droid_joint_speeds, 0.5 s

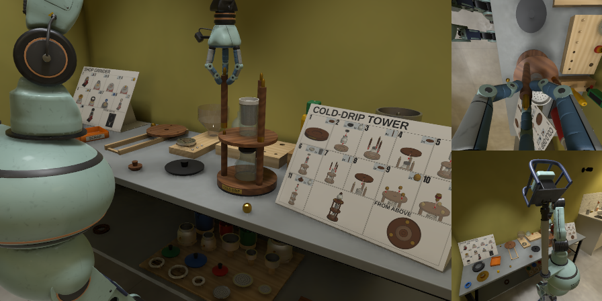R joints 29 11 108 5 54 -1, 380 -205 327, 0 0 -100, 87 -50 0, 14, tips 0 -16 145, 12 7 145, -14 7 145. Torso joints 280. Base. Camera -472 -760 473, 79 51 -34, 54 -84 0

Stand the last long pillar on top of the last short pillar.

[0.01, 0.01, 0.01, 0.00, -0.01, -0.01, 1.00, 0.000, 0.000, 0.000, 0.000, 0.000, 0.000, 0.000, 0.000, 0.000, 0.000, 0.000, 0.000, 0.000]
